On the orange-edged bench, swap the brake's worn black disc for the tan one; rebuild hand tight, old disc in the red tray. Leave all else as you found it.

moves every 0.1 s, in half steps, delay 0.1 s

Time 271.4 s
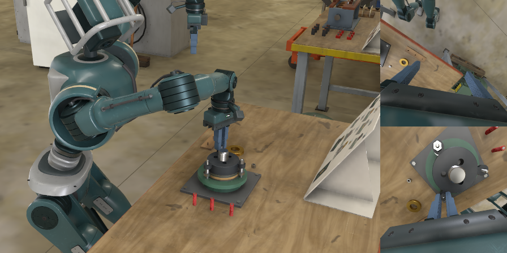C526 R525682587502600499413501451012e494607522 L505634686499600501503499600110e442594726

R500500500500608500500
R500500500500568500500
R500500500500524500500
hold
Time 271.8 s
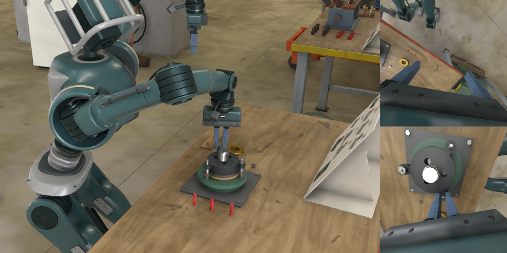C526 R525682588501600498401501511012e493605523 L505634686499600501503499600110e442594726

hold
R499500498500494500515
R499500498500484500512
R500500497500464500500
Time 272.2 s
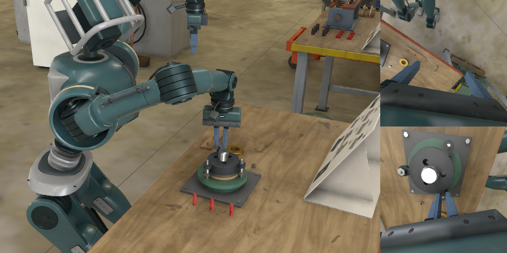C526 R525682587501600498400501510018e493605523 L505634686499600501503499600110e442594726

R502500499500442500500
R500500500500414500500e506516495
R500500500500394500500
R500500500500384500500
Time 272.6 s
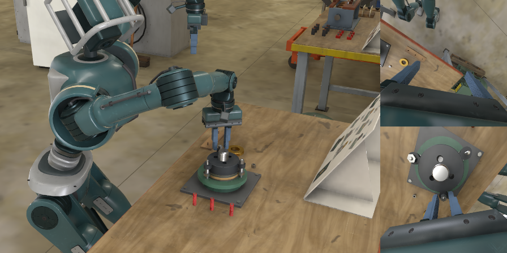C526 R525682587502600499405501468024e494607522 L505634686499600501503499600110e442594726

R500502500500382500500
R500500500500382500500
R500500500500382500500e505518493
R500500500500382500500
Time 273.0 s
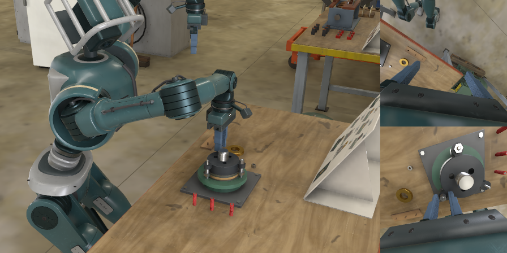C526 R525682587502600501465501406024e496613519 L505634686499600501503499600110e442594726

R500500500500384500500
R500502500500384500500
R501502502500382500500e505516496
R500500500500382500500
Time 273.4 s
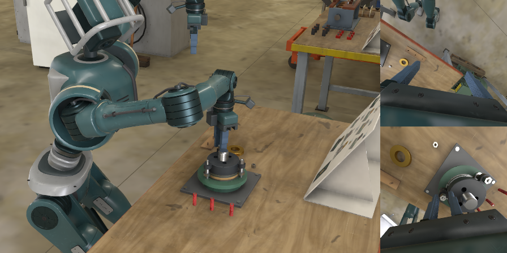C526 R525682587500600502560501420024e497618518 L505634686499600501503499600110e442594726

R500500500500382500500
R500500500500382500500
R502500499500382500500e502512496
R500500500501382502500
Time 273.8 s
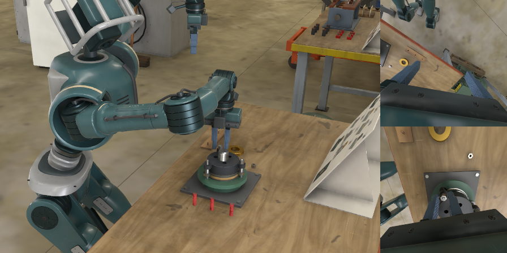C526 R526682587499600502599501487024e498622518 L505634686499600501503499600110e442594726

R500498500500382500500
R500500500500382500500
R500500500500382500500
R500500500500382500500e502508499
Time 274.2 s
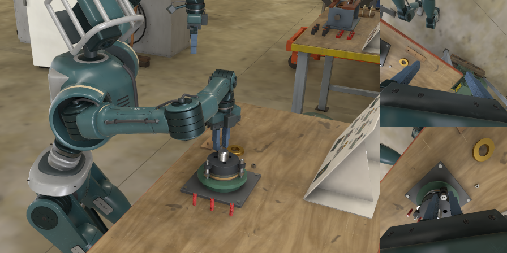C526 R525682588498600500564501577024e499626517 L505634686499600501503499600110e442594726

R500500500500382500500
R498500501500384500500
R498502501500390500500
R500500500500432500500
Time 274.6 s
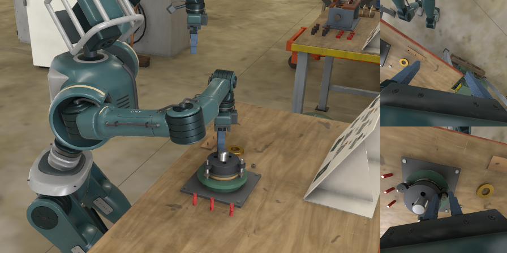C526 R525682588498600499481501598024e499628517 L505634686499600501503499600110e442594726

R500500500500476500500
hold
hold
R503502500500508500476
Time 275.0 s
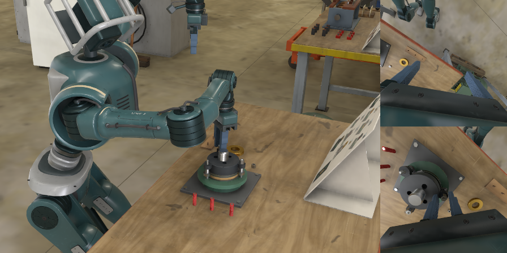C526 R525682588499600498461501592024e499629517 L505634686499600501503499600110e442594726

R504502502500518500500
R501502502500538500500
R500502500500560500500e497488500
R499502498500586500500
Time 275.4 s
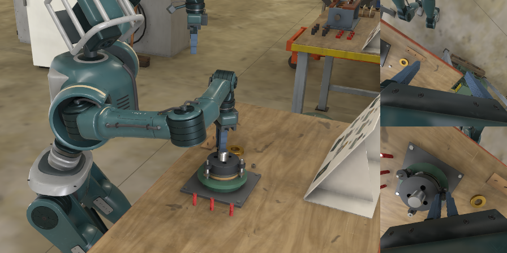C526 R525682588498600499482501598013e499628517 L505634686499600501503499600110e442594726

R499502498498606501500
R498502501500616500500
R498502501500618500500e497482503
R498500501500618500500
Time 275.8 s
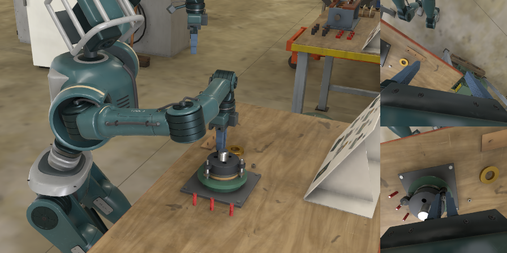C526 R526682588498600500549501587012e499626517 L505634686499600501503499600110e442594726

R500500503500618500500
R500500503500616500500
R500500503500618500500
R500500503500618500500e495480504
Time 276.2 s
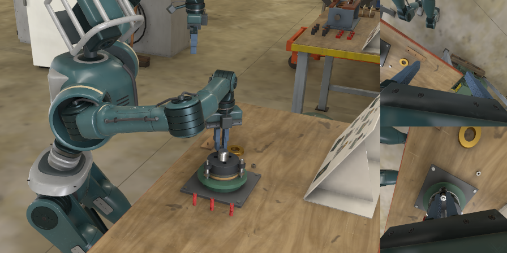C526 R526682587498600501600501505012e498622518 L505634686499600501503499600110e442594726

R500500503502618499500
R501500502502618499500
R501500502500618500500
R503500500500618500500
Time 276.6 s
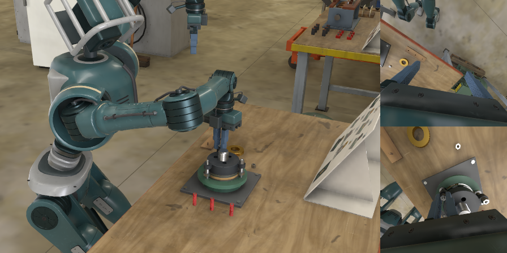C526 R525683587500600502574501433012e497619518 L505634686499600501503499600110e442594726

R503500500500618500500e494476505
R503500500499618498500
R504500499499618498500
R503500497499618498500
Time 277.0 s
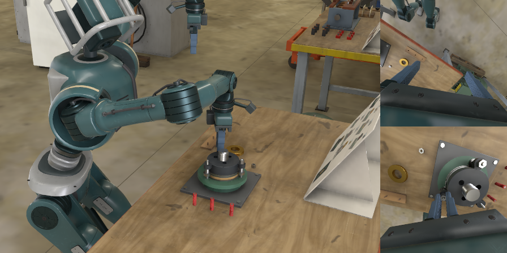C526 R525683587502600501494501400012e496614519 L505634686499600501503499600110e442594726

R503500497499618498500
R502500499500618500500e491472511
R502500499500618500500
R500500497497618500500
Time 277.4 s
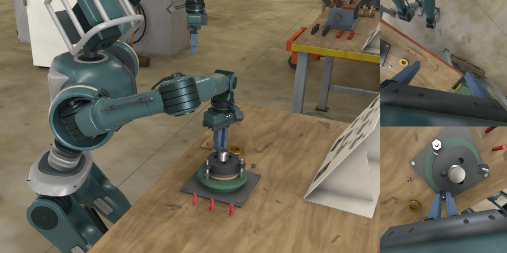C526 R525683588502600500418501442012e495610521 L505634686499600501503499600110e442594726

R500500497498610501500
R500500497500568500500
R500500497500524500500
hold
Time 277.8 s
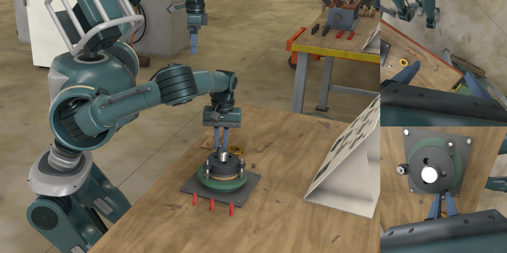C526 R525683588501600498401501514012e493605523 L505634686499600501503499600110e442594726

hold
R500500497498492501514
R500500497498482501512
R500498500500462500500
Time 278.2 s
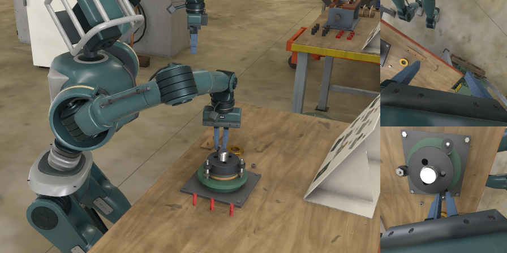C526 R525683587501600498401501511021e493606523 L505634686499600501503499600110e442594726

R500498500500442500500
R500500500500416500500
R502502499500394500500
R501500502500384500500e506518492
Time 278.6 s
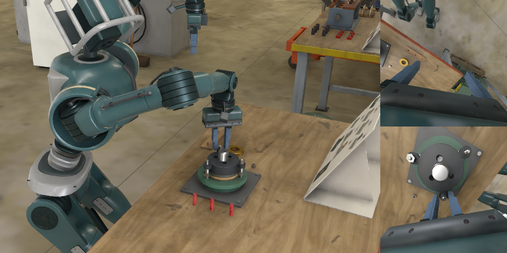C526 R525682587501600499409501459024e495610521 L505634686499600501503499600110e442594726

R500500500500382500500
R500500500502382499500
R502500499500382500500
R502500499500382500500
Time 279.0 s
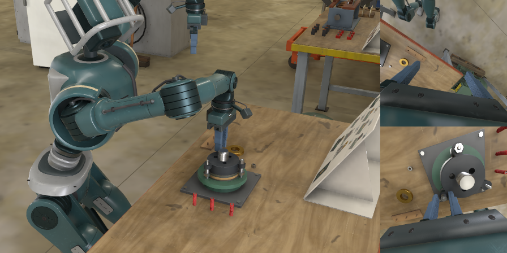C526 R525682587502600501475501403024e496615519 L505634686499600501503499600110e442594726

R500500500500382500500e503516495
R500500500500382500500
R498500501500382500500
R501500502500382500500
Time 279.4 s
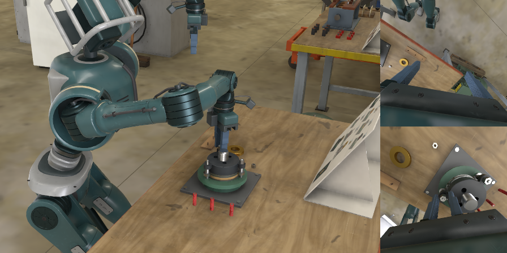C526 R526682587501600502560501420024e497619518 L505634686499600501503499600110e442594726

R502502499500382500500e503514495
R500502500500382500500
R498500501500382500500
R500500500500382500500
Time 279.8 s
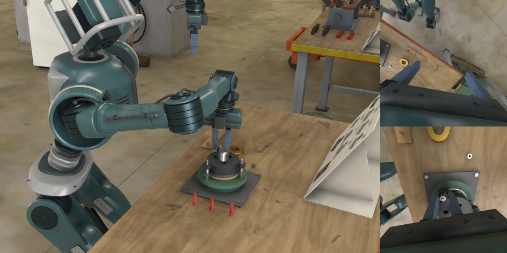C526 R526683588499600502599501486024e498621518 L505634686499600501503499600110e442594726

R502500499500384500500
R500502500500384500500e502510499
R498502501500382500500
R500500500498382501500
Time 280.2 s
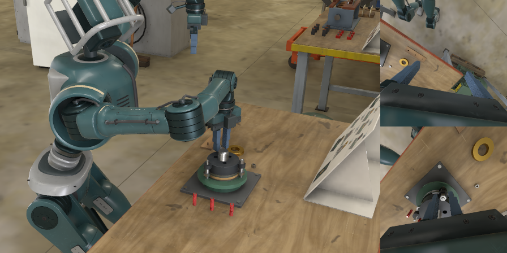C526 R526683588498600501573501568024e499625517 L505634686499600501503499600110e442594726

R502500499498382501500
R500500500500382500500
R500500500500390500500e500506497
R500500500500432500500
